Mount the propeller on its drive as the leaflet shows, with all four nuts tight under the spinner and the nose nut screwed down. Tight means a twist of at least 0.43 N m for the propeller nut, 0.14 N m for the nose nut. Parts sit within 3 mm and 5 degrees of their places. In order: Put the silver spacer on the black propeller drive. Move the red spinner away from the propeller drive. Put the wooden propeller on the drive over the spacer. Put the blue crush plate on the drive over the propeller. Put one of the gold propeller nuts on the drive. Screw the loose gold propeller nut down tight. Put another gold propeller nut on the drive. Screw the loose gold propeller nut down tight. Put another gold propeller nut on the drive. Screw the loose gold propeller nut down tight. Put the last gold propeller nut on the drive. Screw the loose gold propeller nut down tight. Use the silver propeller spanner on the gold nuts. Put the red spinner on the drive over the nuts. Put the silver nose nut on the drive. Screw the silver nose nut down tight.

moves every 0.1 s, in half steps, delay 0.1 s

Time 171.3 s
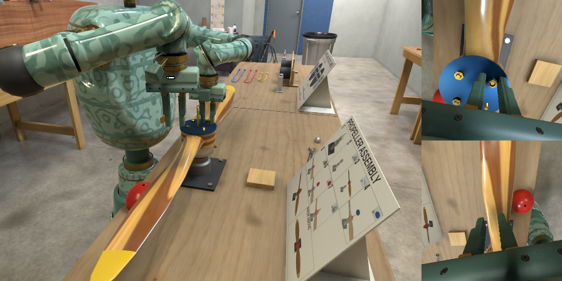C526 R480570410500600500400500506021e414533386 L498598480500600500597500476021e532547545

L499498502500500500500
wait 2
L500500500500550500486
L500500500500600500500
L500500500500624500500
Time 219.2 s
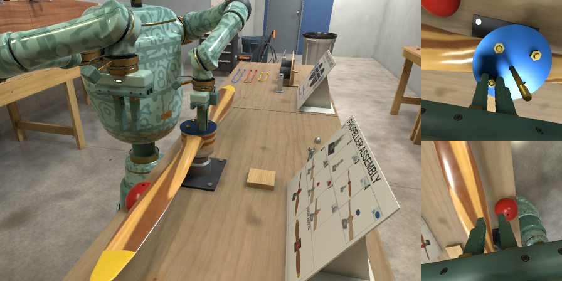C526 R455570404500600500403500523021e385533405 L495599467499600500539500592012e524513527

L501500503498610499514
L501500503501526498509
L499500502501436498500e493494496
L498498499500386500500
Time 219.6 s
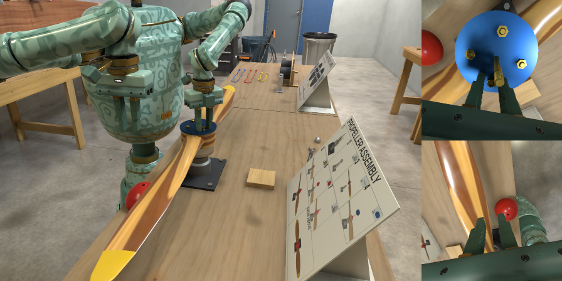C526 R455570404500600500403500523021e385533405 L495599468500600500586500552021e524514527

L498498499499376502500
L500498500500374500500
L501498503500374500500
L499498502500374500500
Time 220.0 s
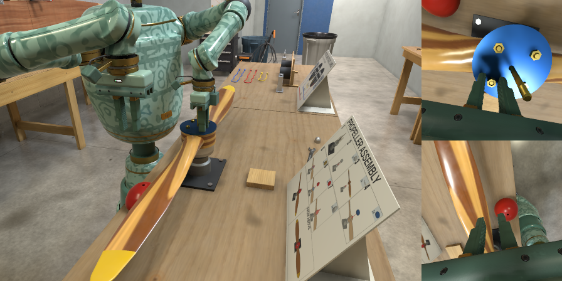C526 R455570404500600500403500523021e385533405 L495599467500600500518500598021e523513527

L499498502500374500500
L500498500500376500500e496492500
L500498500500376500500
L500498500498376499500
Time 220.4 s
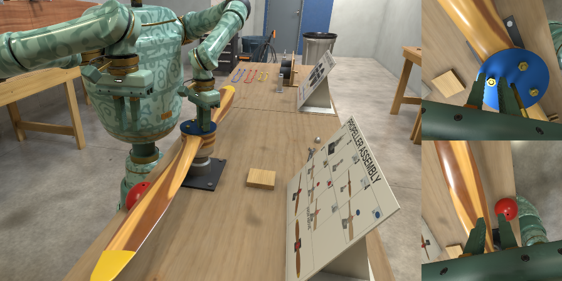C526 R455570404500600500403500523021e385533405 L495598468500600500434500575021e523512527

L499500502498374499500
L499500502500376500500
L500500500500374500500
L500498500500376500500
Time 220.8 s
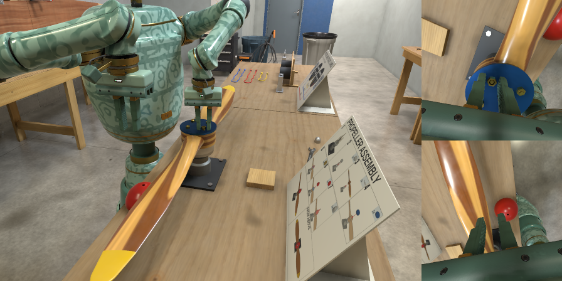C526 R455570404500600500403500523021e385533405 L495598468500600500400500496021e522511527

L500498500500376500500
L499498502500376500500
L499500502500376500500e492490498
L500500500500376500500
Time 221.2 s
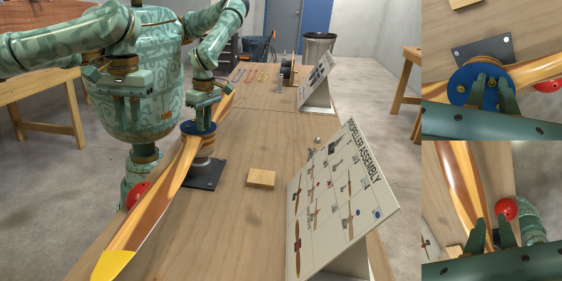C526 R455570404500600500403500523021e385533405 L495598468500600500450500413021e521510526

L500500500500376500500
L499500502500376500500
L499500502500376500500
L499498502500374500500
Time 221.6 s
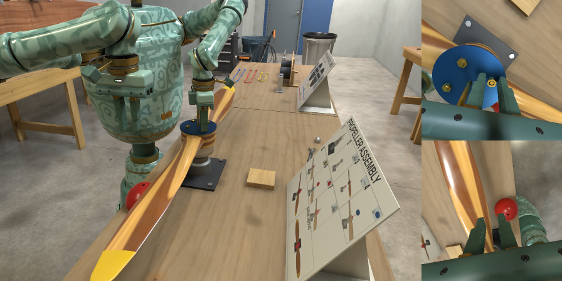C526 R455570404500600500403500523021e385533405 L495598468500600500525500403021e520509526

L500498500500384500500
L500500500500426500500
L499500502500470500500
hold
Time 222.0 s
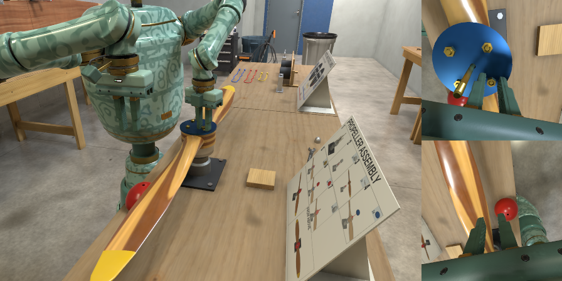C526 R455570404500600500403500523021e385533405 L495598467500600500585500447021e519507526

hold
L500498500500552500486
L500498500500600500500
L500500500500622500500
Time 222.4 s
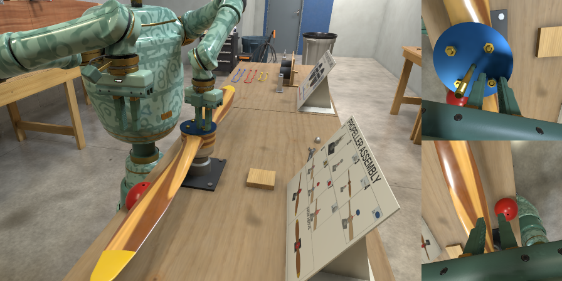C526 R455570404500600500403500523021e385533405 L495598468500600500579500439021e519508526

L499500502500624500500
L499500502500626500500
L499500502500626500500
L499500502500624500500
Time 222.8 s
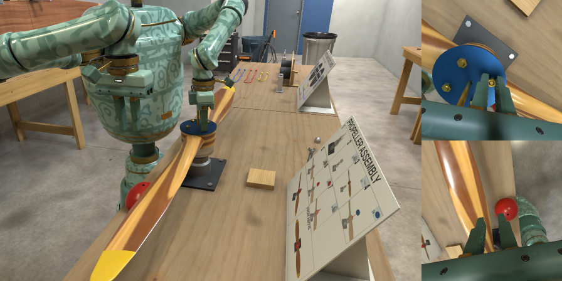C526 R455570404500600500403500523021e385533405 L495598468500600500492500400012e521510526

L499500502500626500500
L499500502500626500500
L498500503500624500500
L498500503500624500500
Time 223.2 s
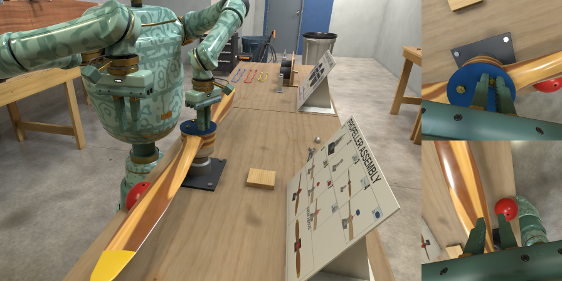C526 R455570404500600500403500523021e385533405 L495598467500600500423500436012e522511526

L498500503500624500500
L498500503500626500500
L498500503500624500500
L499500502500626500500
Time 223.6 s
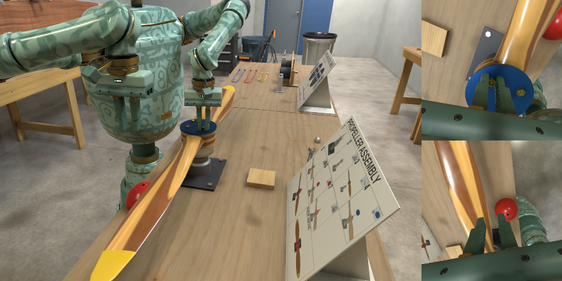C526 R455570404500600500403500523021e385533405 L495598467500600499405500530012e523512527

L499500502501626498500
L499500502501626498500
L499500502500624500500
L499500502500624500500
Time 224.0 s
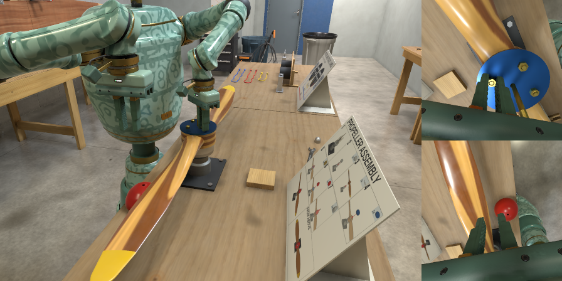C526 R455570404500600500403500523021e385533405 L495598467500600499454501589012e523513527

L502500501500624500500
L502500501500626500500
L502500501501624498500
L500500500501626498500
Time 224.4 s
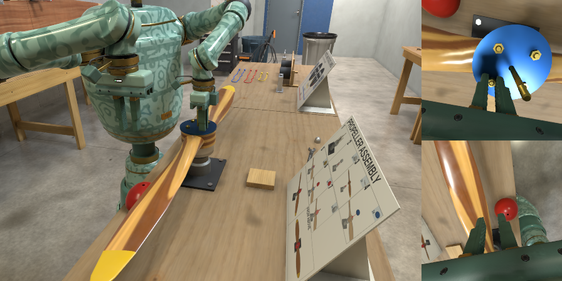C526 R455570404500600500403500523021e385533405 L495599467499600499540501592012e524513527

L500500500500608500514
L500500500500524500509
L500500500500434500500
L499498502500386500500e493492496
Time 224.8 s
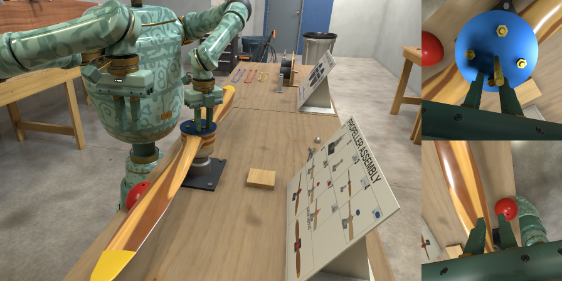C526 R455570404500600500403500523021e385533405 L495599467499600500586501550023e524514527

L499498502500374500500
L499498502500376500500
L500498500500374500500
L500498500500376500500
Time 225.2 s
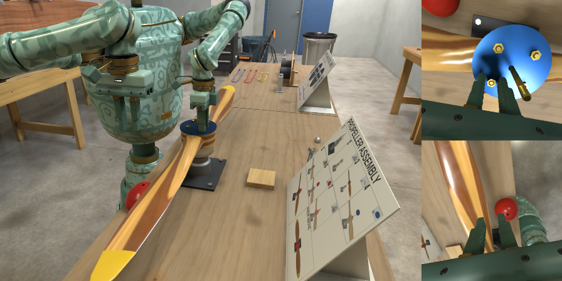C526 R455570404500600500403500523021e385533405 L495599467500600500519500598021e523512527

L499500502500374500500
L499500502500374500500
L499498502500374500500
L500498500500376500500
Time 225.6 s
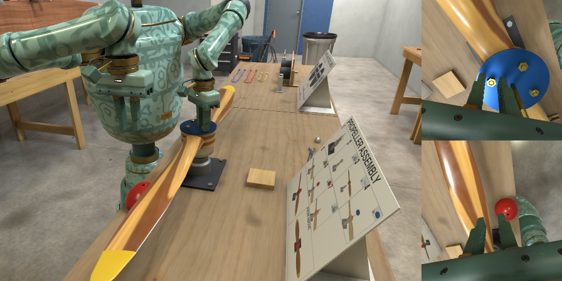C526 R455570404500600500403500523021e385533405 L495598468500600500427500568021e523512527

L499500502500376500500
L499500502500376500500
L499500502500376500500
L500500500500376500500
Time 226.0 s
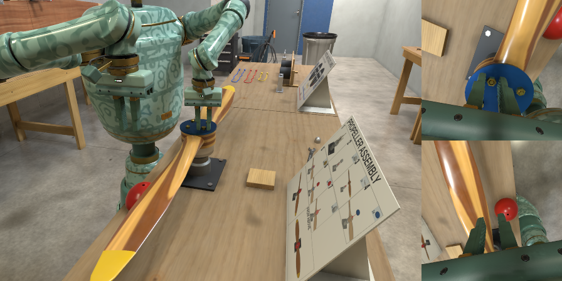C526 R455570404500600500403500523021e385533405 L495598468500600500400500497021e522512527

L500498500500374500500
L500498500500374500500e492488498
L499498502500374500500
L499498502500376500500
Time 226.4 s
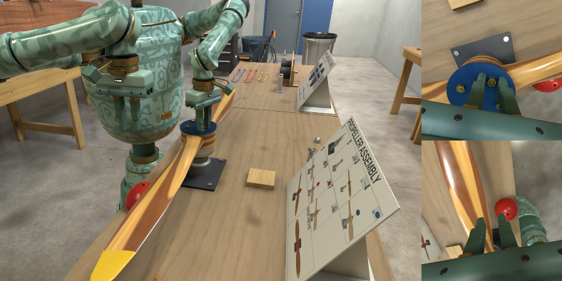C526 R455570404500600500403500523021e385533405 L495598468500600500440500420021e522511526

L499498502500376500500
L500498500500376500500
L500500500500376500500
L500500500500374500500
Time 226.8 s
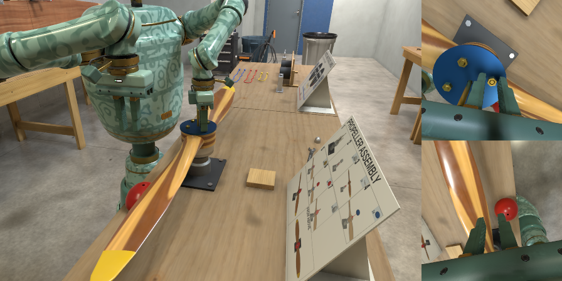C526 R455570404500600500403500523021e385533405 L495598468500600500525500403021e521509526

L499498502500382500500
L501498503500426500500
L501500503500470500500
hold
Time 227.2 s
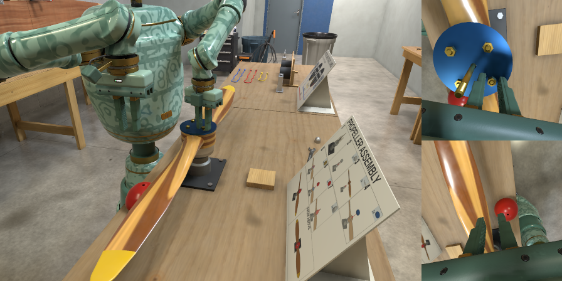C526 R455570404500600500403500523021e385533405 L495598468500600500585500447021e519507526

hold
L498498499500552500486
L498498499500600500500
L498498499500624500500
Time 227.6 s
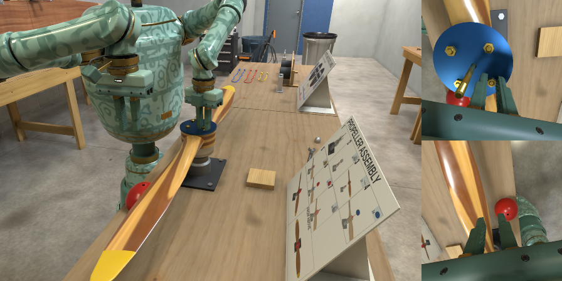C526 R455570404500600500403500523021e385533405 L495598468500600500580500439012e520508526

L498500499500626500500
L499500502500624500500
L499500502500624500500
L499500502500626500500
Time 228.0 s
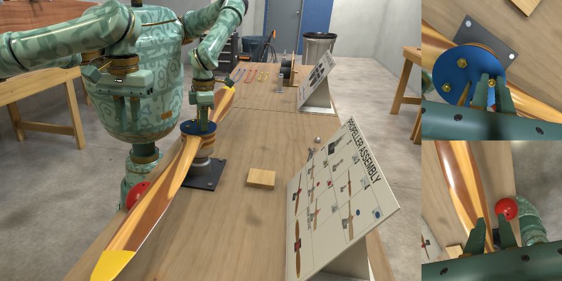C526 R455570404500600500403500523021e385533405 L495598468500600500503500400012e521509526

L499500502500626500500
L499500502500624500500
L499500502500626500500
L499500502500624500500
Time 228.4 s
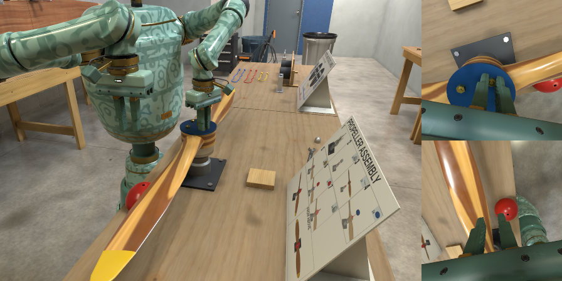C526 R455570404500600500403500523021e385533405 L495598467500600500424500436012e522511526

L498500503500624500500
L501500503500624500500
L501500503500624500500
L501500503500624500500
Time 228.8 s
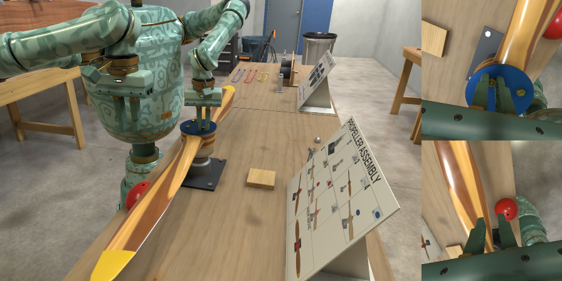C526 R455570404500600500403500523021e385533405 L495598467500600500402500519012e523512527

L501500503500626500500
L501500503500624500500
L501500503500624500500
L501500503500624500500
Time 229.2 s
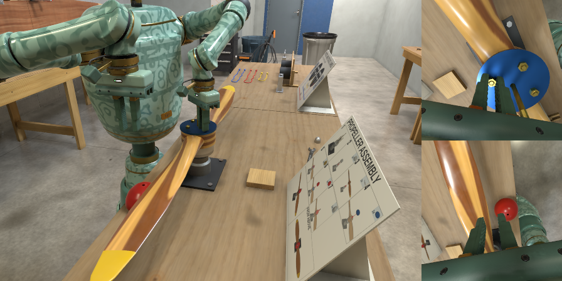C526 R455570404500600500403500523021e385533405 L495598467500600500454500589012e523513527

L502500501500624500500
L502500501500626500500
L502500501500626500500
L500500500500626500500
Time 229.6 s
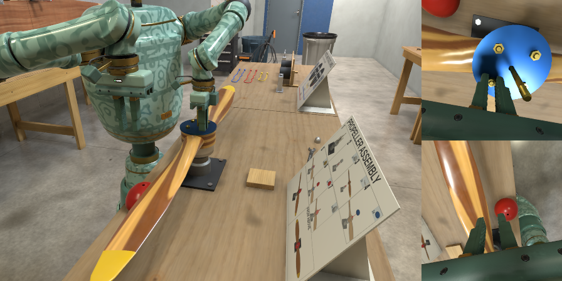C526 R455570404500600500403500523021e385533405 L495599467500600500540500592012e524513527

L500500500498608499515
L500500500498526499509
L500500500500436500500
L500500500500386500500e493494496
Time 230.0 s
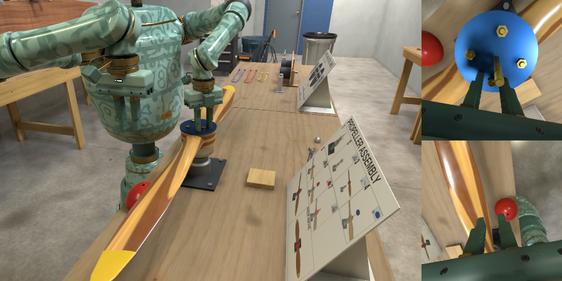C526 R455570404500600500403500523021e385533405 L495599467500600500586500550027e524514527

L500498500500374500500
L500498500500372500500
L500496500500376500500
L499498502500376500500
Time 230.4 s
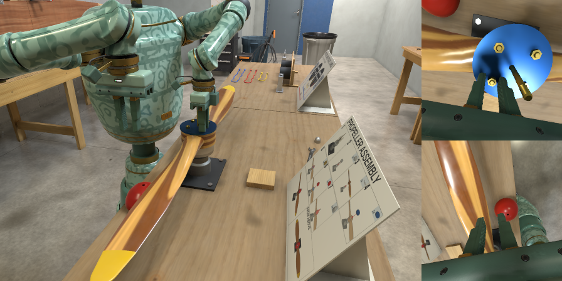C526 R455570404500600500403500523021e385533405 L495599467500600500508500600021e523512527

L499498502500376500500
L499500502500376500500
L499498502500376500500
L499498502498376499500
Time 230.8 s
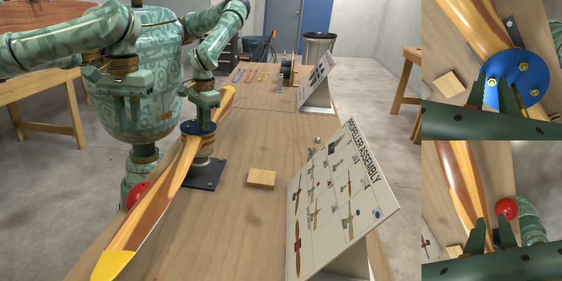C526 R455570404500600500403500523021e385533405 L495598467500600500435500576021e523512527

L499498502498374499500
L499500502500374500500
L500500500500374500500
L500500500500376500500
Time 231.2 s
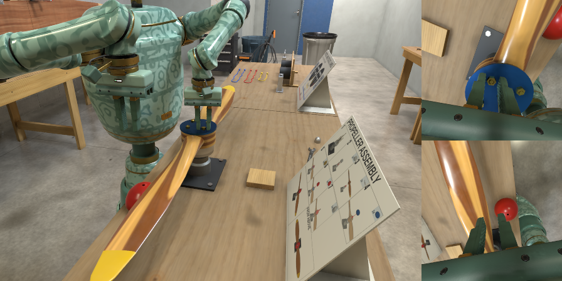C526 R455570404500600500403500523021e385533405 L495598468500600500400500497021e522512527

L500500500500374500500e494490499
L499500502500374500500
L500498500500376500500
L500498500500376500500
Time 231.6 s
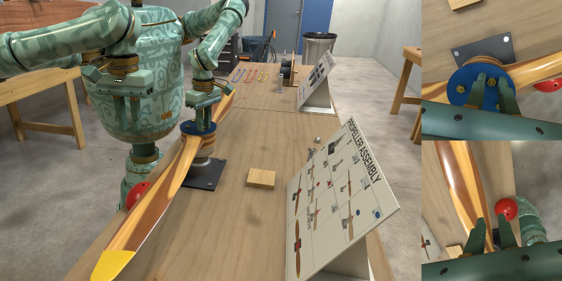C526 R455570404500600500403500523021e385533405 L495598468500600500449500414021e521510526

L500498500500374500500
L499500502500376500500
L499500502500376500500
L499500502500374500500
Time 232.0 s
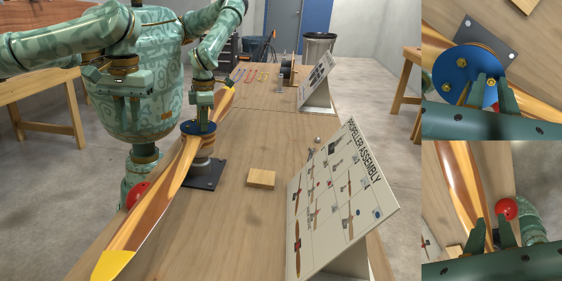C526 R455570404500600500403500523021e385533405 L495598467500600500525500403021e521509526

L499498502500384500500
L499498502500426500500
L499498502500470500500
hold
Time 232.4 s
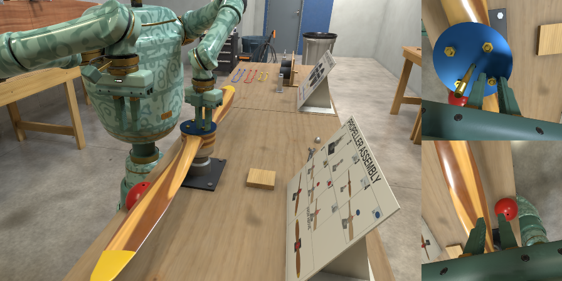C526 R455570404500600500403500523021e385533405 L495598467500600500585500447021e520508526

L500500500
L500500500500508500486
L500500500500550500500
L502498501500596500500
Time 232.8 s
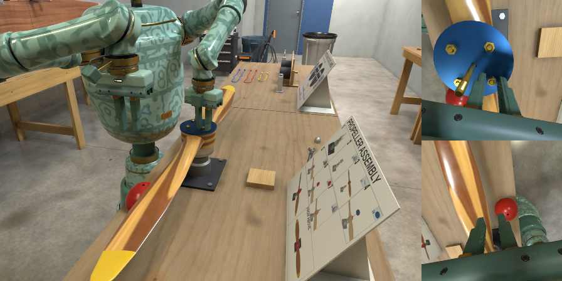C526 R455570404500600500403500523021e385533405 L495598467500600500585500447013e520508526

L502498501500620500500
L502498501500624500500
L502500501498624499500
L502500501498626499500
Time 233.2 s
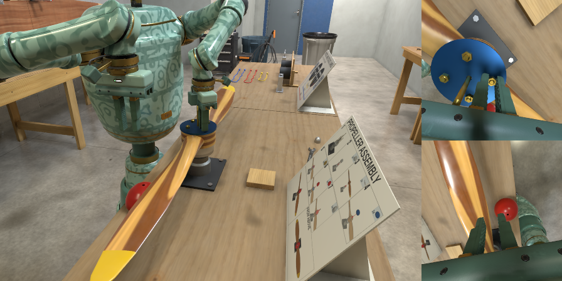C526 R455570404500600500403500523021e385533405 L495598467500600500525500403012e521510526

L502500501500626500500
L502500501500624500500
L502500501500624500500
L502500501498626499500
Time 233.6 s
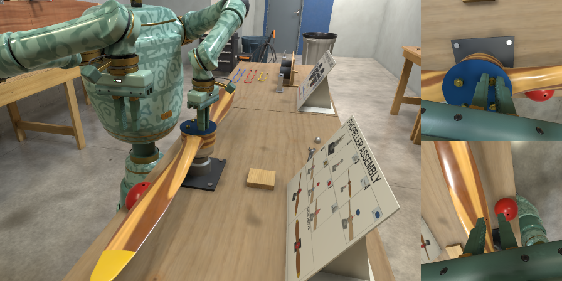C526 R455570404500600500403500523021e385533405 L495598468500600500440500420012e522511526

L500500500498626499500
L500498500500624500500
L500498500500624500500
L500500500498626499500
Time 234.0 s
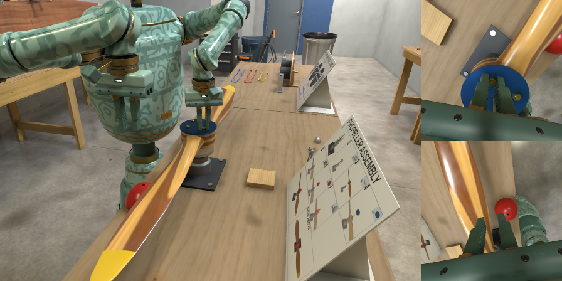C526 R455570404500600500403500523021e385533405 L495598468500600500400500509012e523512527

L500500500498624499500
L500500500500626500500
L500500500500624500500
L500500500500626500500
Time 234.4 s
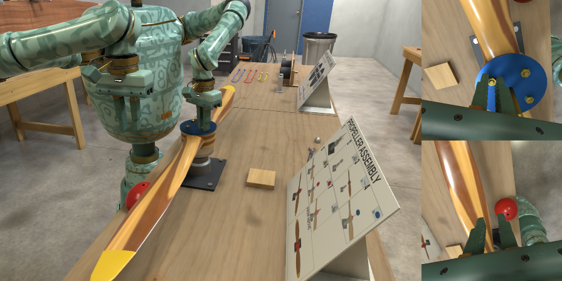C526 R455570404500600500403500523021e385533405 L495599467500600500445500584012e523513527

L500500500500624500500
L500500500500624500500
L500500500500626500500
L500500500500624500500
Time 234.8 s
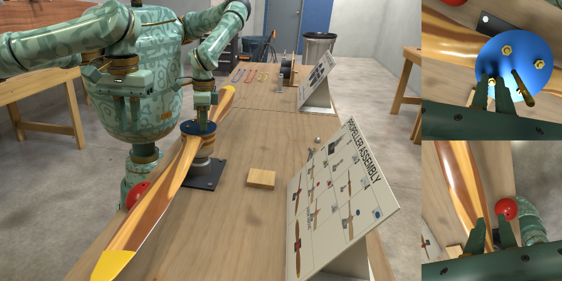C526 R455570404500600500403500523021e385533405 L495599467500600500520500598012e523513527

L500500500500624500500
L500500500500610500515
L499500502500526500509
L499500502500434500500
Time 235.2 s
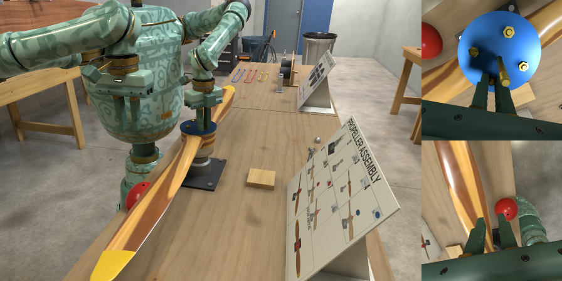C526 R455570404500600500403500523021e385533405 L495599467500600500589500545026e524514527

L499500502500384500500e496492500
L500498500500376500500
L500498500500374500500
L499498502500376500500
